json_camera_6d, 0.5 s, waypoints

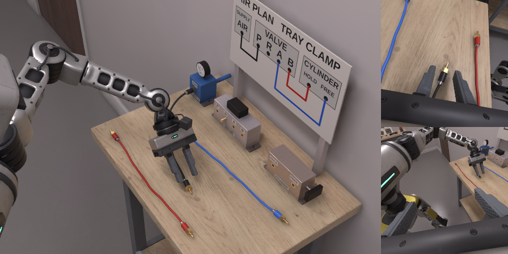R -138 231 832, -27 -28 92, 95 -26 20, 110. L -11 124 1359, 36 93 11, -84 37 -39, 34. Base. Camera 1079, 0 -72 -70
{"right": {"position": [-0.138, 0.231, 0.832], "rotation": [-0.184, -0.926, -0.331, 0.946, -0.258, 0.196], "gripper": 0.110}, "left": {"position": [-0.011, 0.124, 1.359], "rotation": [0.398, -0.052, -0.916, -0.842, 0.375, -0.387], "gripper": 0.034}, "base": [0.000, 0.000, 0.000]}

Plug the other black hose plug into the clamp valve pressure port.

{"right": {"position": [-0.138, 0.231, 0.832], "rotation": [-0.184, -0.926, -0.331, 0.946, -0.258, 0.196], "gripper": 0.110}, "left": {"position": [-0.010, 0.144, 1.376], "rotation": [0.398, -0.051, -0.916, -0.842, 0.376, -0.387], "gripper": 0.034}, "base": [0.000, 0.000, 0.000]}
